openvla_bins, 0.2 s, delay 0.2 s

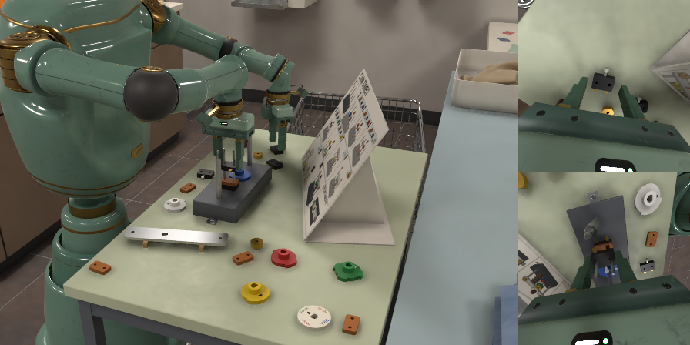R -69 -23 1305, 0 90 44, -94 -16 31, 40. L 53 -88 1607, -1 90 44, 35 41 -84, 57. Base. Camera 662, 0 -90 -44

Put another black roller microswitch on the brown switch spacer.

128 131 130 128 128 128 64 128 128 128 128 128 128 133 128 128 128
